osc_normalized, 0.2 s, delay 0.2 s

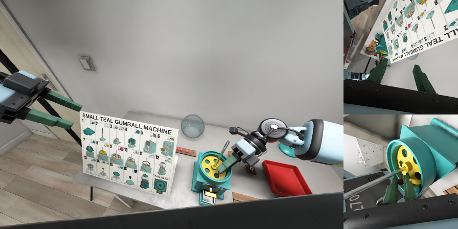R 273 -196 159, -30 76 -57, 21 -53 -82, 15. L 359 238 372, 11 -66 -74, 99 17 0, 59. Base. Camera 116 -7 575, 74 -6 -67, -8 -100 0

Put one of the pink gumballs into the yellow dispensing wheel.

[0.000, 0.000, 0.000, 0.000, 0.000, 0.000, 0.46, 0.000, 0.000, 0.000, 0.000, 0.000, 0.000, -0.08, 0.000, 0.000, 0.000]
